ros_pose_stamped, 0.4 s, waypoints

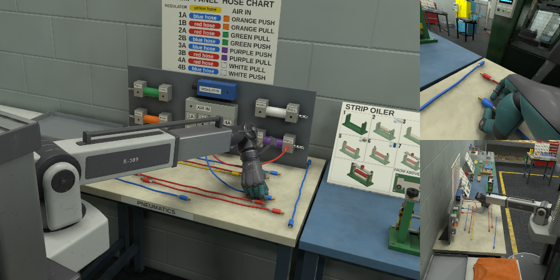R 629 -333 2, 17 -37 -91, -93 -35 -3, 5, tips 18 30 104, 18 65 105, 6 36 87, -8 31 78, -18 32 70. Base. Camera -560 -793 719, 80 46 -38, 51 -86 4
pose: {position: {x: 0.6290, y: -0.3329, z: 0.0017}, orientation: {x: 0.803, y: -0.558, z: 0.179, w: 0.104}}
gripper: {position: 0.0054}
thumb: {thumb_x: 0.0180, thumb_y: 0.0303, thumb_z: 0.1043}
index: {index_x: 0.0181, index_y: 0.0652, index_z: 0.1049}
middle: {middle_x: 0.0063, middle_y: 0.0362, middle_z: 0.0868}
ring: {ring_x: -0.0084, ring_y: 0.0314, ring_z: 0.0784}
little: {little_x: -0.0184, little_y: 0.0320, little_z: 0.0703}
base: {forward: 0.0000, left: 0.0000, turn_left: 0.000}

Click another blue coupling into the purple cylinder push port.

pose: {position: {x: 0.6290, y: -0.3341, z: 0.0294}, orientation: {x: 0.800, y: -0.560, z: 0.192, w: 0.100}}
gripper: {position: 0.0056}
thumb: {thumb_x: 0.0180, thumb_y: 0.0304, thumb_z: 0.1043}
index: {index_x: 0.0180, index_y: 0.0652, index_z: 0.1049}
middle: {middle_x: 0.0068, middle_y: 0.0364, middle_z: 0.0870}
ring: {ring_x: -0.0084, ring_y: 0.0314, ring_z: 0.0782}
little: {little_x: -0.0182, little_y: 0.0323, little_z: 0.0703}
